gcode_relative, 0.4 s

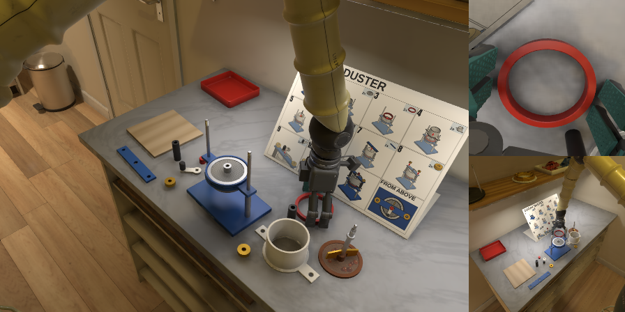R 576 -638 12, 0 0 -100, -97 -25 0, 101. Base. Camera -46 -654 680, 72 25 -65, 33 -94 0

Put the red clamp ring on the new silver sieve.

G91 G1 X-0.2 Y0.4 Z2.5 A0.0 B0.0 C0.0 S85.7
